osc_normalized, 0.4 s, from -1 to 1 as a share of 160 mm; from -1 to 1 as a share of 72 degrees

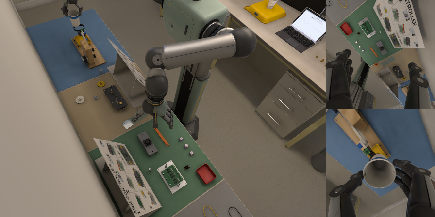R 444 -733 1146, 6 -5 -100, 80 -59 7, 66, tips 0 -45 145, 23 36 146, 0 38 147, -23 36 147. L 559 363 1364, 0 0 -100, 77 -63 0, 126, tips 0 76 145, 23 -74 147, 0 -74 147, -23 -74 147. Base. Camera 848 704 2160, -38 -38 -84, -80 60 8

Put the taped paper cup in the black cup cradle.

[-0.095, -0.097, -0.102, 0.043, 0.033, -0.025, 0.02, 0.000, 0.000, 0.000, 0.000, 0.000, 0.000, 0.000, 0.000, 0.000, 0.000, 0.000, 0.000, 0.000, 0.000, 0.000, 0.000, 0.000, 0.000, -1.00, 0.000, 0.000, 0.000, 0.000, 0.000, 0.000, 0.000, 0.000, 0.000, 0.000, 0.000, 0.000, 0.000, 0.000, 0.000]
